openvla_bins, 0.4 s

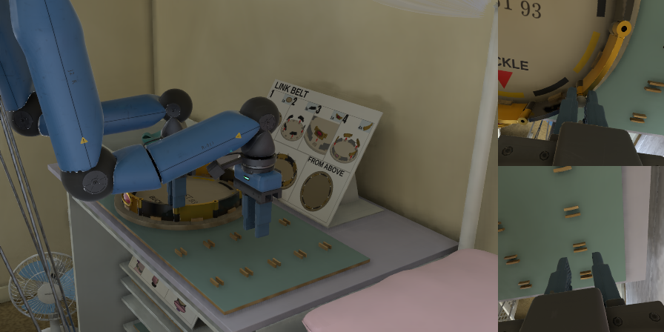R 14 119 1231, -2 94 35, 56 30 -77, 30. L -167 79 1437, -3 94 34, 57 30 -77, 13. Base. Camera 648, 2 -94 -34

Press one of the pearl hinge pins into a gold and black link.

128 128 128 128 128 128 81 128 128 128 128 128 128 82 128 128 128
